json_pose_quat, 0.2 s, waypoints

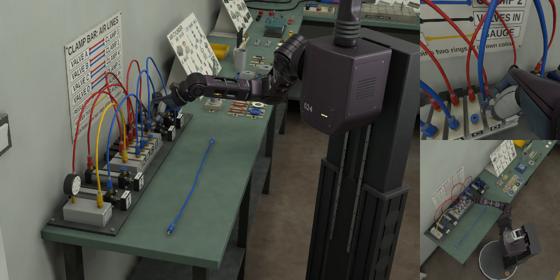R 337 -542 128, 62 13 -77, 16 -99 -4, 2, tips 11 27 105, 13 47 106, 6 37 53, -8 34 48, -17 32 45. Base. Camera 1131 990 924, -50 -74 -45, -84 55 3
{"arm": {"position": [0.337, -0.542, 0.128], "rotation": [0.047, -0.939, -0.066, -0.334], "gripper": 0.002, "thumb": [0.011, 0.027, 0.105], "index": [0.013, 0.047, 0.106], "middle": [0.006, 0.037, 0.053], "ring": [-0.008, 0.034, 0.048], "little": [-0.017, 0.032, 0.045]}, "base": [0.000, 0.000, 0.000]}

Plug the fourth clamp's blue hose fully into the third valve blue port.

{"arm": {"position": [0.345, -0.543, 0.121], "rotation": [0.047, -0.939, -0.066, -0.335], "gripper": 0.000, "thumb": [0.014, 0.049, 0.096], "index": [0.018, 0.026, 0.096], "ring": [-0.008, 0.035, 0.047], "little": [-0.017, 0.033, 0.045]}}
